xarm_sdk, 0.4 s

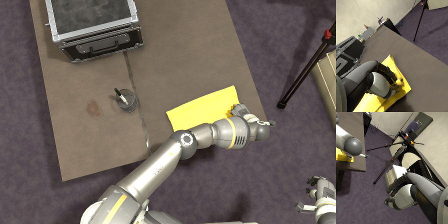R 630 -306 254, 0 0 -100, 100 0 0, 11, tips 12 28 105, 20 51 105, 5 51 105, -8 34 55, -18 33 50. L 803 -22 20, 2 3 -100, -63 -78 -4, 10, tips 13 -29 104, 20 -52 105, 5 -52 105, -8 -34 52, -18 -33 47. Camera 451 115 1181, 17 11 -98, 50 -87 -1
right.set_servo_cartesian([629.6, -305.7, 253.8, -179.8, -0.1, 90.2])
right.set_gripper_position(115)
right.move_thumb(12.3, 27.6, 104.7)
right.move_index(20.1, 51.2, 105.4)
right.move_middle(5.0, 50.9, 105.1)
right.move_ring(-8.1, 34.2, 55.0)
right.move_little(-17.9, 32.9, 50.2)
left.set_servo_cartesian([803.2, -21.6, 20.0, -177.8, 0.3, -39.1])
left.set_gripper_position(109)
left.move_thumb(13.2, -29.2, 104.0)
left.move_index(20.0, -52.0, 105.3)
left.move_middle(5.1, -52.2, 105.4)
left.move_ring(-8.3, -33.7, 52.4)
left.move_little(-18.0, -33.1, 47.5)

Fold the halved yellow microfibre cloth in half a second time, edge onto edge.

right.set_gripper_position(116)
right.move_thumb(12.3, 27.4, 104.8)
right.move_index(20.1, 51.4, 105.4)
right.move_middle(5.0, 51.0, 105.0)
right.move_ring(-8.1, 34.2, 55.1)
right.move_little(-17.7, 32.3, 50.3)
left.set_servo_cartesian([796.3, -29.7, 19.8, -176.7, 0.4, -39.1])
left.set_gripper_position(264)
left.move_thumb(12.2, -18.9, 104.7)
left.move_index(20.0, -59.7, 105.5)
left.move_middle(5.1, -59.1, 105.3)
left.move_ring(-8.4, -34.0, 54.9)
left.move_little(-17.4, -32.4, 49.7)
